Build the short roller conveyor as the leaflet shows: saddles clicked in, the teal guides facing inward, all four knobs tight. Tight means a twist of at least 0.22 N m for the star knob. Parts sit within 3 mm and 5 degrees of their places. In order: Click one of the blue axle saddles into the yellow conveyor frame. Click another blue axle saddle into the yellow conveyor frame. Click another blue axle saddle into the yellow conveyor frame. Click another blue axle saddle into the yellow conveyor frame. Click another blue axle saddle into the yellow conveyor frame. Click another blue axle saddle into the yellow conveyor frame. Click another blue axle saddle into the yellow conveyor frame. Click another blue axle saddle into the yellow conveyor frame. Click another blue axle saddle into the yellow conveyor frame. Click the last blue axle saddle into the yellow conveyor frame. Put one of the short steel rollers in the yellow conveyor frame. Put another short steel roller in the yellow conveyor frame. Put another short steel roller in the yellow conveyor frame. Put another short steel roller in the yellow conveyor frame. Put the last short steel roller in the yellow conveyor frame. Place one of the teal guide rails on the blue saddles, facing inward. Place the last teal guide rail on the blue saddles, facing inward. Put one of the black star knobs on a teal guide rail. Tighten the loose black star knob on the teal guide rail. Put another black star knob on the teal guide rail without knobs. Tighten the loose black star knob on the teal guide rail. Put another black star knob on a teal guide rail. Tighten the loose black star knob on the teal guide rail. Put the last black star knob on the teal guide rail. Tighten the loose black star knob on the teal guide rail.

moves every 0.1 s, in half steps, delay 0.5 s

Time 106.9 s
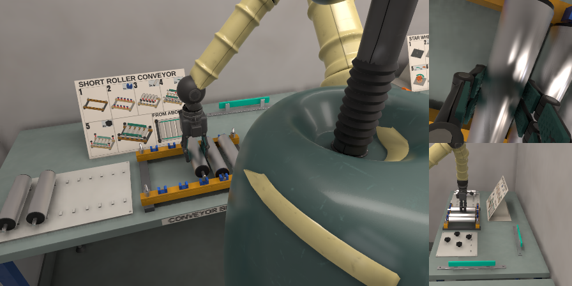C535 R482646448500600500596500527049e563501466

R501522497
R499516498
R499510498
R499504498
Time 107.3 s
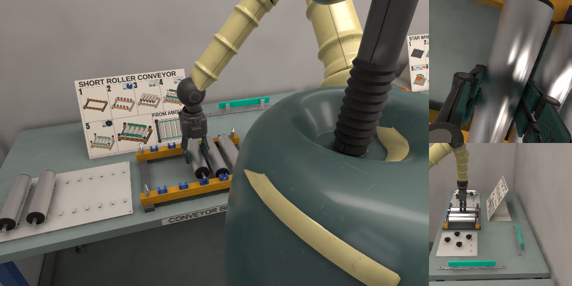C535 R482649448500600500596500527049e560502467

hold
hold
hold
hold
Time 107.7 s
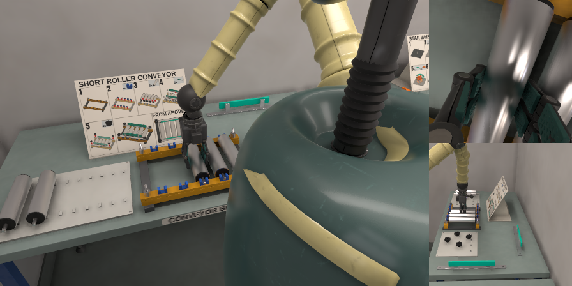C535 R482653447500600500596500527049e557503467

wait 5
R500502500
R500502500500500500515
R500502500500500500506
hold
hold
R501494497
R501472497
R499444498500500500511e545482490
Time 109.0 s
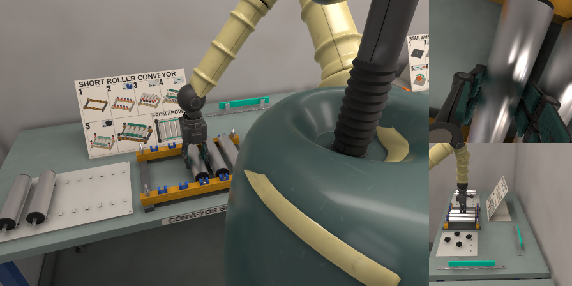C535 R482653447500600500596500527053e557503467

R493412498e562474484
R477396496e553470476
R435410485e496476476
R395438474e434486481
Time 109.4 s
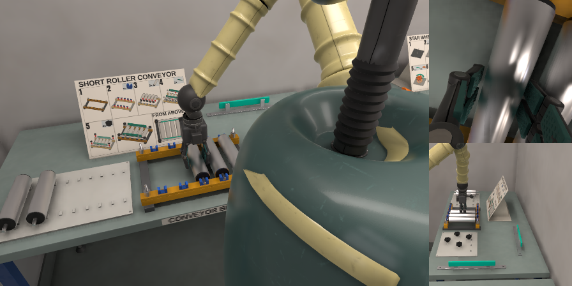C535 R482652447500600500596500527055e559502467

R370470469e391494482
R366490464e376506481
R367498463e376516481
R366500465e382520479
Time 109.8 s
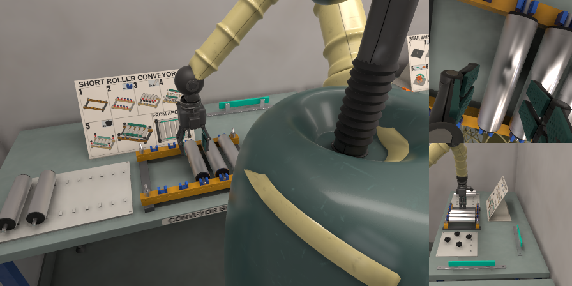C535 R479633447499600500596501527066e567497462

R365502468e385526476
R366504465e389530474
R368504465e392534471
R368504465e394538466
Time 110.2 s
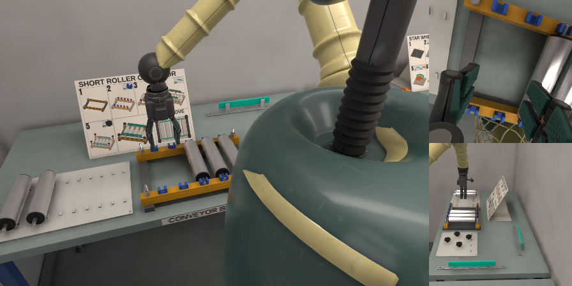C535 R452627439501600500596499527066e542497457

R366506464e395544463
R368504465e398548460
R369502467e401550457
R368502465e402556453
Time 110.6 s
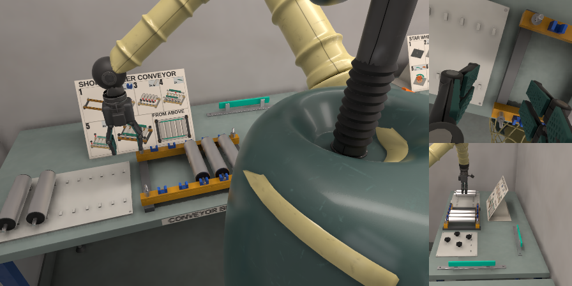C535 R423627431501600500596499527066e518503451

R367514467e401568449
R370534470e401582449
R398566477e414584457
R433588486e437578472
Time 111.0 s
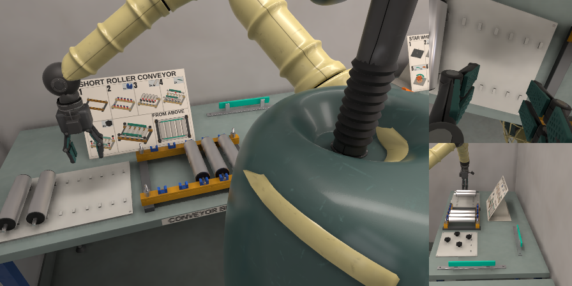C535 R395627423501600500596499527066e495514442

R468580493e462560488
R489558498
R497532499
hold
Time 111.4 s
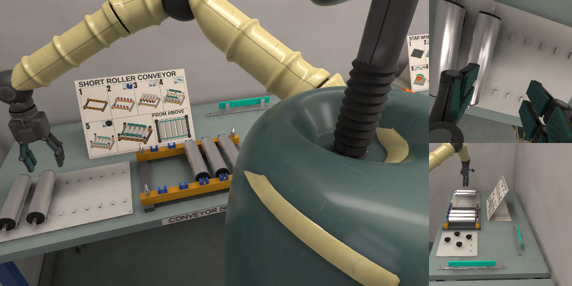C535 R368632416501600499596499527066e475530431

hold
hold
R504516499
R506534498
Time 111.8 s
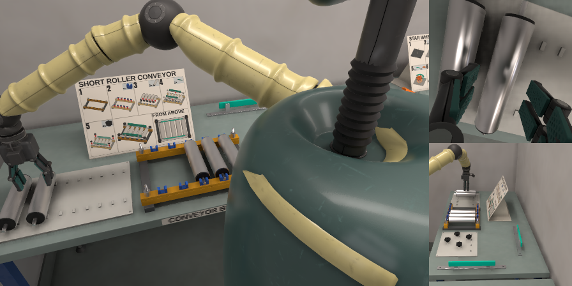C535 R361647415501600500596499527066e469540429

R504544499
R501542502
R501532502
R500518500501500502460
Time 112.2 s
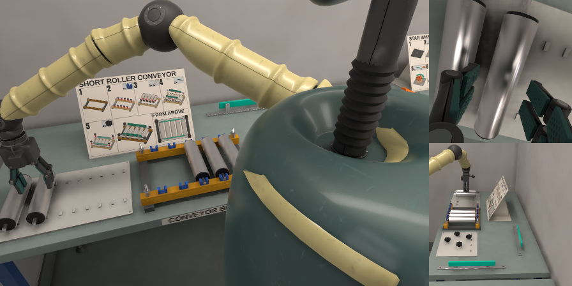C535 R361648414500600500596500527066e469540429

R501506497501500502460
R501502497500500500460
R502500499500500500460
R500496500500500500490
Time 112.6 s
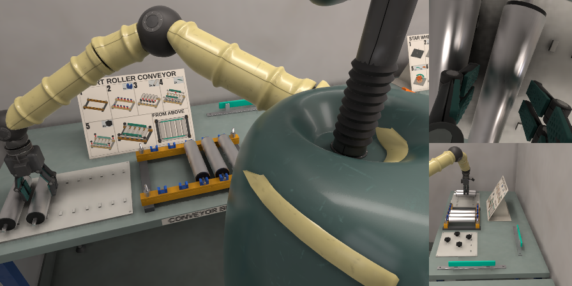C535 R362657414500600500596500527066e468544430

R501474497500500500490
R501442497500500500490
R508404499e527446505
R523380504e541430513
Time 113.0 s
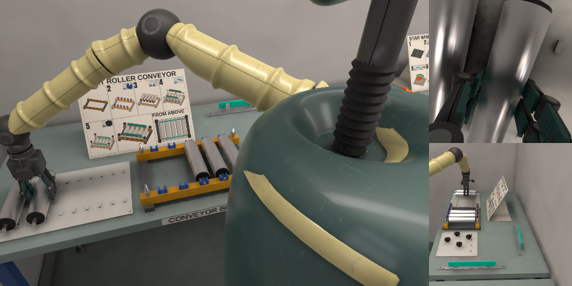C535 R362658414500600500596500527049e468544430

R552384513
R582402521
R613438525
R632470531
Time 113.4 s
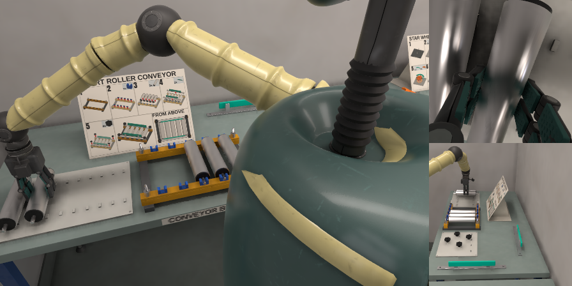C535 R362651414500600500596500527049e470538430

R641490536
R641494538e606448551
R641496538e608456550
R642496540e609460543
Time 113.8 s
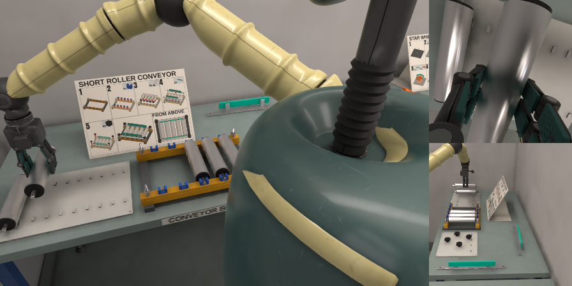C535 R376629417499600501596501527049e487518437

R640498539e610464539
R640500539e610470535
R640500539e613474531
R639502537e615480529
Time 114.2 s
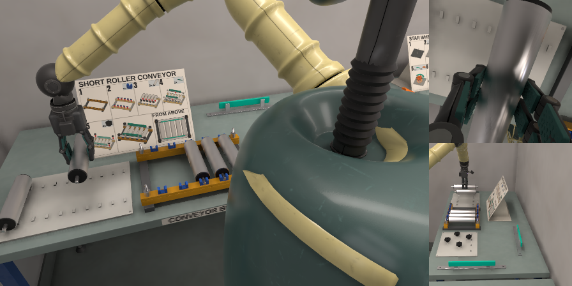C535 R405627426499600500596501527049e510506448

R636514536e609488526
R629532532e594500524
R594562524e546512522
R553582513e492522518
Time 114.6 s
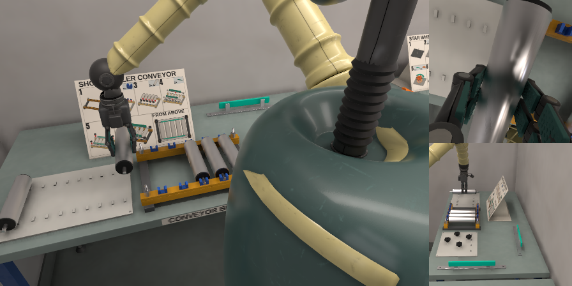C535 R435628435499600500596501527049e534499456

R523574504e468522512
R506548500e469518507
R503520497e482510502
R501504497
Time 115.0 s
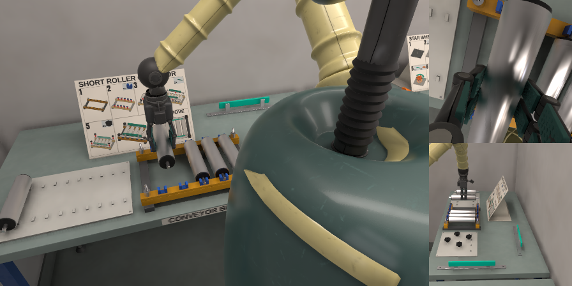C535 R462633443499600500596501527049e553498462

hold
hold
hold
hold
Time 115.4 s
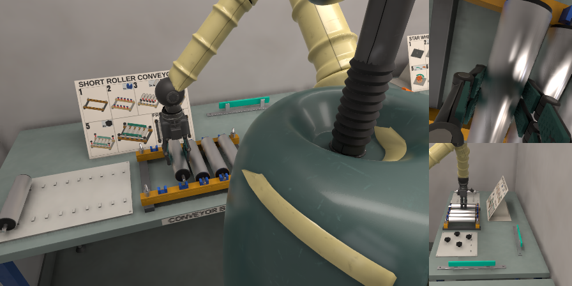C535 R467647444500600500596500527049e547502464

hold
hold
hold
R497494497500502500500
R494494496
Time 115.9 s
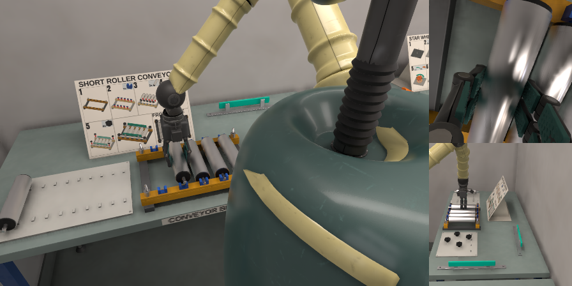C535 R467648444500600500596500527049e547502464

R494500496
R497508497
R499516498
R499518498
R497516499
R497512499
R499506496
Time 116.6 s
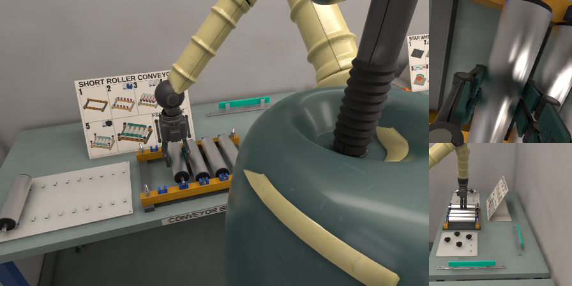C535 R466648443500600500597500526049e545502463

hold
hold
R499500498
R499500498500502500515
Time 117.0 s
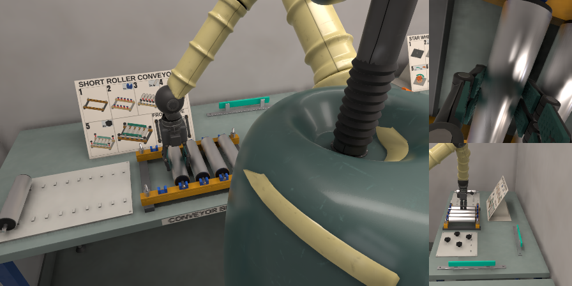C535 R466652443500600500596500527049e542504464

R499500498500502500506
hold
hold
R500496500
R500474500
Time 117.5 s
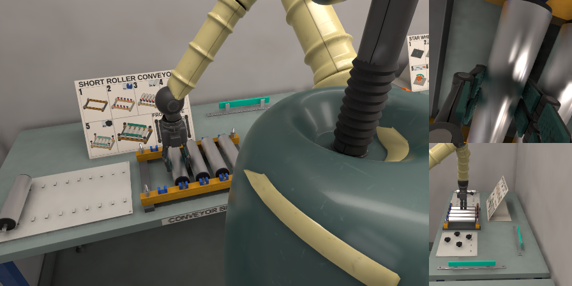C535 R466652443500600500596500527049e542504464

R497448499500498500511
R483420493e543476491
R462406488e529476485
R422426479e478484480
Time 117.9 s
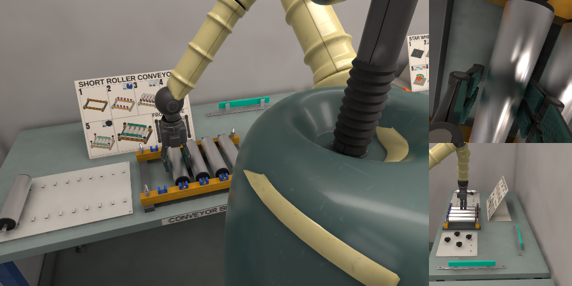C535 R466652443500600500597500526055e542504463

R387458471e423500477
R369484467e396514476
R367494467e391522476
R371496466e393528475
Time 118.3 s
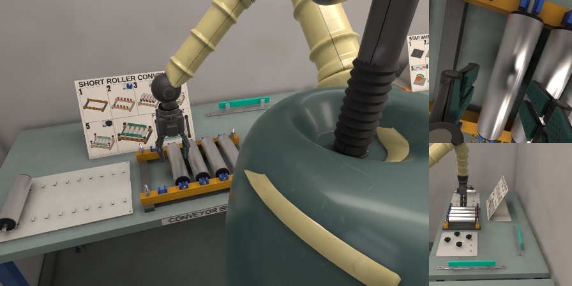C535 R462637442499600500596500527066e549499461

R374498465e398530471
R373502465e399534468
R369502467e400540466
R369500467e402544463
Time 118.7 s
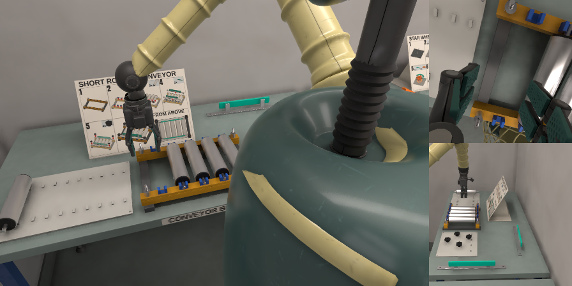C535 R436631435501600500596499527066e530501456

R368498465e402548459
R370500464e405552454
R371504466e408558450
R370504469e406566447
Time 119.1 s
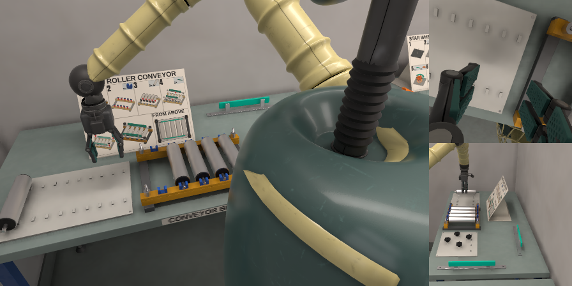C535 R412630428501600500596499527066e513506450

R370506470e407572442
R371514468e407582436
R376524468e408594429
R397552474e422600437
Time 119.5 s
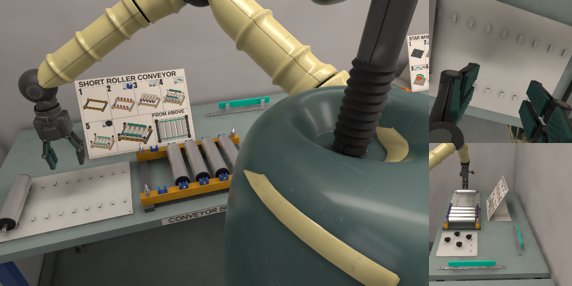C535 R381630419501600500596499527066e487520438

R427576480e441596453
R460574489
R485556495
R497528499
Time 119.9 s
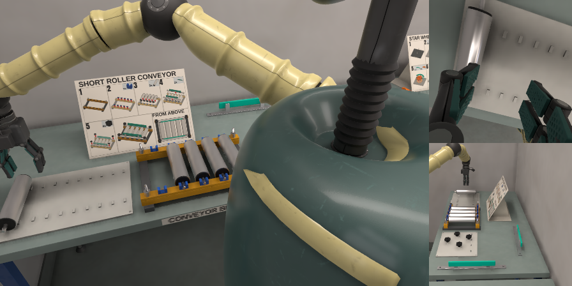C535 R354633412501600499596499527066e467538424

hold
hold
hold
hold
